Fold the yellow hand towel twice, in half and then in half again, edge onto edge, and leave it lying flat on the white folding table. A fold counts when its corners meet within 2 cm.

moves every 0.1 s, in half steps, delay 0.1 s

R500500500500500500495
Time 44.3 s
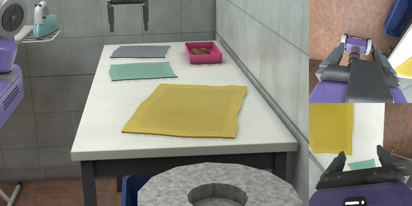C518 R478570637500600500400500497094e445475579 L361568649500600500600500503094e327473593

R514506497500502500500
R537516492500504500484
R553534488500506500500
R559552487500510500472
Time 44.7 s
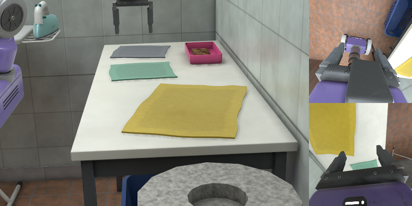C518 R485574635500600500400500500078e448478581 L361568649500600500600500503094e327473593

R557568487500514500500
R553578488500516500486
R549584489500516500500
R543588491502516500500
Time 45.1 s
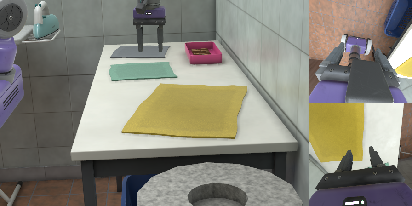C518 R496590632499600499401499511050e456488587 L361568649500600500600500503094e327473593

R533592492501516498500
R527592493500514498500
R520586497500510500500
R512578497500508500500
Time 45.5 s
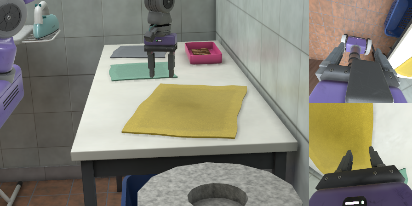C518 R503610631500600500402500521050e462502593 L361568649500600500600500503094e327473593

R506564499
R504550499
R502538500
R500526500
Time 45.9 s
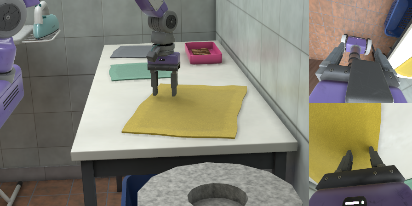C518 R504622631500600499403500523050e465510595 L361568649500600500600500503094e327473593

R498514500
R498510500
hold
hold
R482508494500498500500
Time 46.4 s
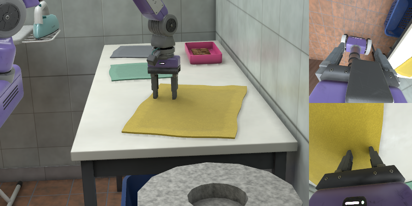C518 R504623631500600500403500523050e465511596 L361568649500600500600500503094e327473594

R465506486500492500500
R449506480500486500500
R442506474500482500500
R437506473498478500500
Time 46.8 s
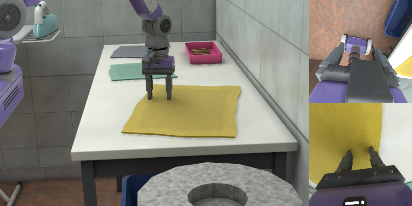C518 R496623628501600501401501516050e463505594 L361568649500600500600500503094e327473594

R437506473499474502500
R437506471499474502500
R437506471498474500500
R437506473498476500500
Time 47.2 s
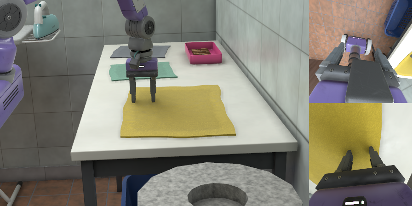C518 R483623622500600501400500498050e459498594 L361568649500600500600500503094e327473594

R440506474498480500500
R448506476498486500500
R460504481499490502500
R476490488499494502500
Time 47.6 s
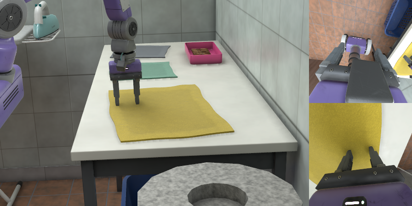C518 R472623618501600500401501485050e456495594 L361568649500600500600500503094e327473593

R490474494
R498456492
R500446484
R500446475
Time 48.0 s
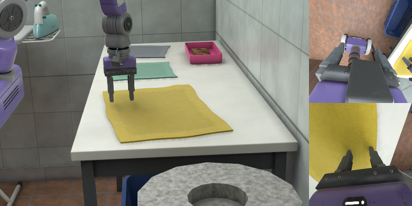C518 R470616616500600500401500483050e453488589 L361568649500600500600500503094e327473593

R499456471
R499476482
hold
R500500500
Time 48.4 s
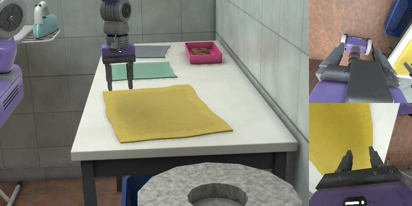C518 R470608611500600500401500483050e452482584 L361568649500600500600500503094e327473594

hold
R501500496
R502500477501500498500
R504500451501500498497
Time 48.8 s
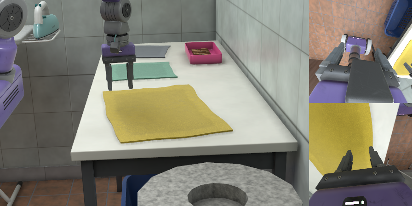C518 R470608610500600500401500483050e452482583 L361568649500600500600500503094e327473593

R505502433501502496500
R508504419500502494500
R509506413500502494500
R509508407500504494496
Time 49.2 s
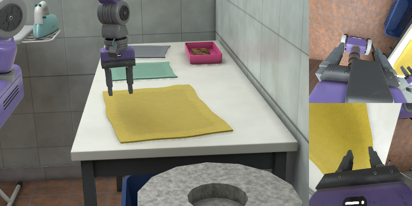C518 R472609594504600501401504484047e452479576 L361568649500600500600500503094e327473594

R510510404500504492500
R510512404500502492500
R508514405500502492500
R508518405500504492500
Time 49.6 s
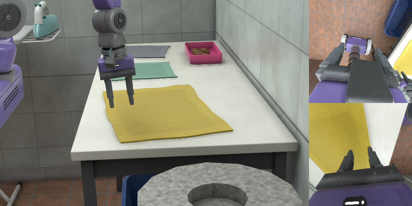C518 R474611573510600501401510486043e455480570 L361568649500600500600500503094e327473594

R509520409500504494500
R509522415501502496500
R506526428501502496500
R505528441
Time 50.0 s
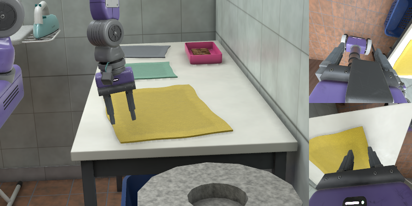C518 R476616554514599502402514489043e463485565 L361568649500600500600500503094e327473594

R504530460
R502530477
R501524489
R501514496
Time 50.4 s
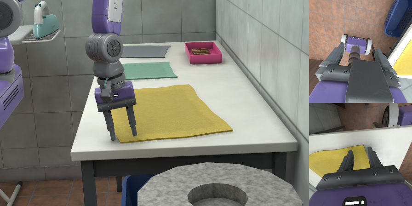C518 R476623546515599502402515489043e469492564 L361568649500600500600500503094e327473593

R500508500
hold
hold
R504504499
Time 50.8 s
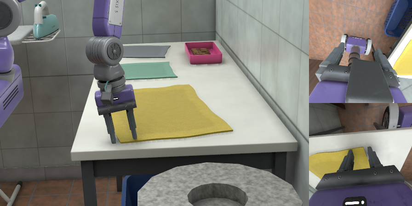C518 R476623546515599502402515489043e469492564 L361568649500600500600500503094e327473594

R508502500
R513500501
R515500502
R513492501
